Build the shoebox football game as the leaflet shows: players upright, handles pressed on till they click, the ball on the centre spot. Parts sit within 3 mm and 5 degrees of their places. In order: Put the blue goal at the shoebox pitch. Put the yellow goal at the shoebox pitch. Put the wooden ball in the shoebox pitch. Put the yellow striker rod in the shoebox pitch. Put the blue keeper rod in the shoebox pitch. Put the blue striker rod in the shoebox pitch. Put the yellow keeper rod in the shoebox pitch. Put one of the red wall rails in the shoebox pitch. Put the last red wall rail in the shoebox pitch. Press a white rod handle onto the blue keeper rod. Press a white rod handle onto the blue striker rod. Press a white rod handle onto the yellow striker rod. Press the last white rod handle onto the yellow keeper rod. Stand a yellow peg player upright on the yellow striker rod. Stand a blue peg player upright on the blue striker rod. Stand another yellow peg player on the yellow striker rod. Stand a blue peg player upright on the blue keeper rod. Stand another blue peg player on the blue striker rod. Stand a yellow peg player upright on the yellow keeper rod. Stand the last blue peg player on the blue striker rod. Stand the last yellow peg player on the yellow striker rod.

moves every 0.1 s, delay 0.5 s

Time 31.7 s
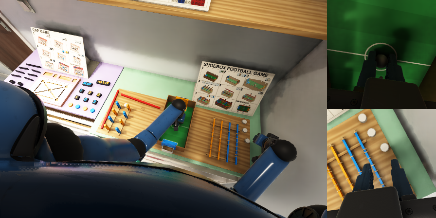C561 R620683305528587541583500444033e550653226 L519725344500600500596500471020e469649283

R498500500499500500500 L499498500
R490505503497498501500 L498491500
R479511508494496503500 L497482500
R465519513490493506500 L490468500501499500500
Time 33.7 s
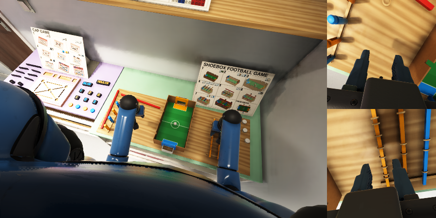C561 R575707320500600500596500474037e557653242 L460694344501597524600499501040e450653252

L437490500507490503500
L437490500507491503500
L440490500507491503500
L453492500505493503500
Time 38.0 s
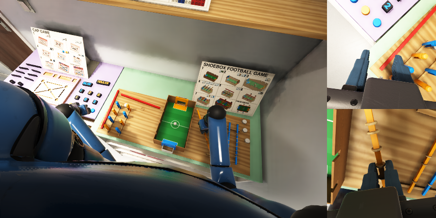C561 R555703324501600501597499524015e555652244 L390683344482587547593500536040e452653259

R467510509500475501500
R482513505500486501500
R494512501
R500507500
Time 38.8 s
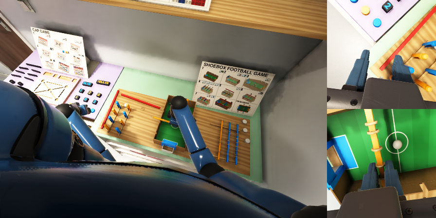C561 R516703334500600500530500595015e544648260 L390683344482587547593500536040e453653259

hold
R501504500
R501509500500499500500
R500515500
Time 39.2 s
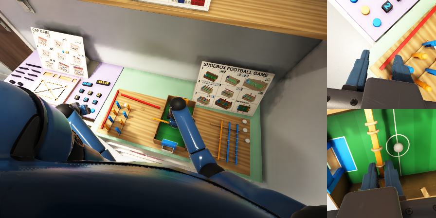C561 R515705334500600500529500596015e544648259 L390682344482587547593500536040e452653259

R500517500
R500513500
R500507500
R500503500
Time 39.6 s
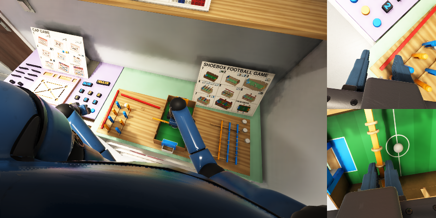C561 R516706334500600500529499596015e544648259 L390683344482587547593500536040e453653259

hold
hold
R500500500500500500517
hold
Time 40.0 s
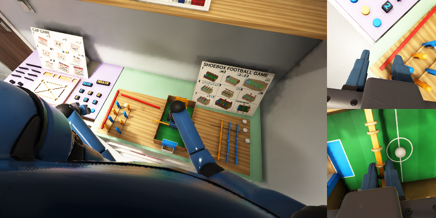C561 R516712334500600500529500596015e544648259 L390683344482587547593500536040e453653259

hold
hold
R501498500
R504491499500502500500
R510484498500505500500
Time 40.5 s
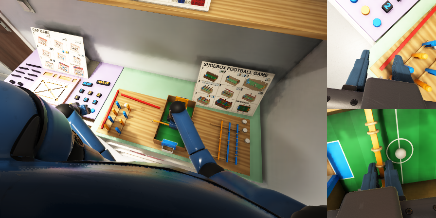C561 R516713334500600500529500596015e544648260 L390683344482587547593500536040e452653259

R526479496500513500500
R541478493500521500500
R553484491500527500500
R559492490499531500500
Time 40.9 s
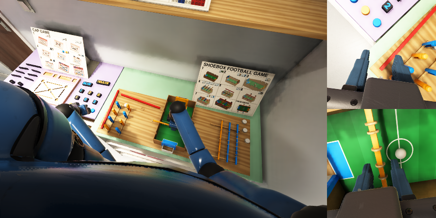C561 R516713334500600500529500596032e544648260 L390683344482587547593500536040e453653259

R561499489499533500500
R561503490500533500500
R561506490500532500500
R562508490500532499500
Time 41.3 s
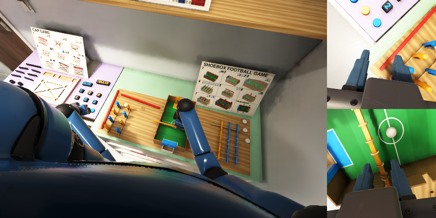C561 R527705333500600501546499589032e548650255 L390683344482587547593500536040e453653259

R562510490499532499500
R562510490499532499500
R561510490500532499500
R558510491500530499500
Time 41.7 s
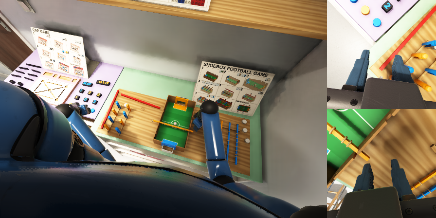C561 R553703329499600501582500557032e555652249 L390682344482587547593500536040e452653259

R545507493500524499500
R531505495500516499500
R516502497500508499500
hold
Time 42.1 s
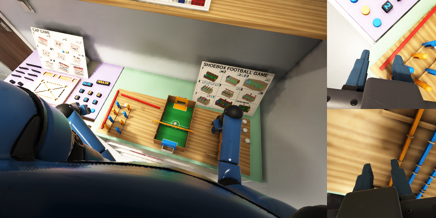C561 R580707324499600500599501511032e559652247 L390683344482587547593500536040e452653259

R500500500
hold
R500501500500500500504
R500509501
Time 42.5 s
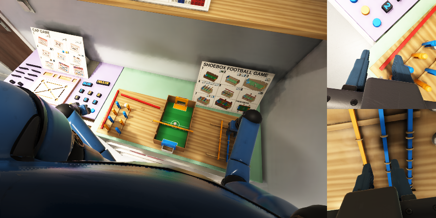C561 R600710321500600500597500475032e564651250 L390682344482587547593500536040e452653259

R501518501
R500526501
R500530501
R500524500
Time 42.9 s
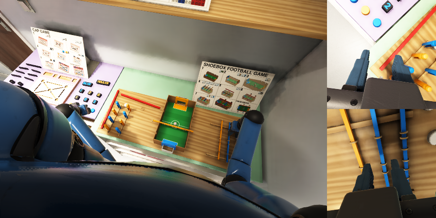C561 R601711321500600500596500473032e565651250 L390683344482587547593500536040e453653259

R500514500
R500506500
hold
hold
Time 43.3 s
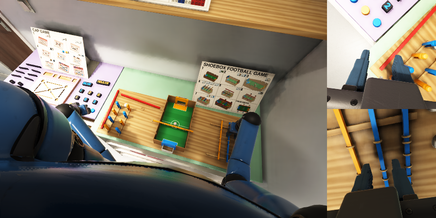C561 R601718321500600500596500473036e565651251 L390682344482587547593500536040e452653259

R500500499500500500464
hold
R500500500
hold
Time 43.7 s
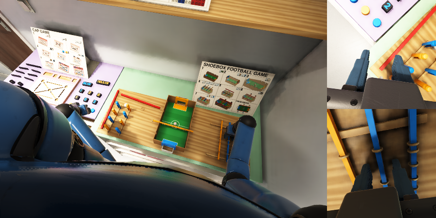C561 R601725321500600500596500473036e566650252 L390683344482587547593500536040e452653259

hold
hold
R500498500
R498492500
R494485499500503500500
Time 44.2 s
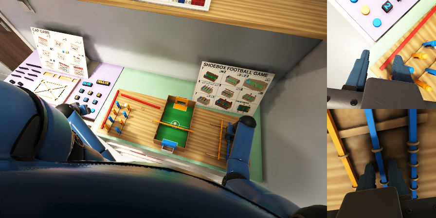C561 R601726321500600500596500473018e566650252 L390683344482587547593500536040e452653259

R482478498500510500500
R469473497500517500500
R457472496500523500500
R450473496500528501500
